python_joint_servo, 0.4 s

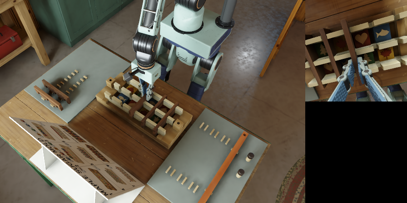R joints 1 22 12 124 -7 34 15, 421 66 94, 2 1 -100, 0 -100 -1, 11. Torso joints 404. Base. Camera 935 483 999, -46 -34 -82, -61 79 1
arm.servo_j([0.018, 0.379, 0.203, 2.162, -0.115, 0.590, 0.262])
arm.gripper.move(0.011)
torso.move(0.404)
base.move(0.000, 0.000, 0.000)

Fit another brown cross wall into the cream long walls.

arm.servo_j([0.016, 0.388, 0.201, 2.165, -0.118, 0.578, 0.265])
arm.gripper.move(0.006)
